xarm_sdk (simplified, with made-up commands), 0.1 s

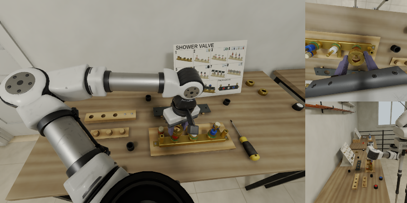R 506 -128 122, 0 0 -100, -30 95 0, 46. Base. Head -6 47. Camera 249 -8 565, 68 -7 -73, -10 -100 0
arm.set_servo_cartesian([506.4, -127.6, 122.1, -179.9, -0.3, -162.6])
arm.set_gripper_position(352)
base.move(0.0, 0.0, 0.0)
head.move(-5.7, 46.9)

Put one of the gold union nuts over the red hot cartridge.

arm.set_servo_cartesian([506.4, -127.6, 120.1, -179.9, -0.2, -162.6])
arm.set_gripper_position(262)
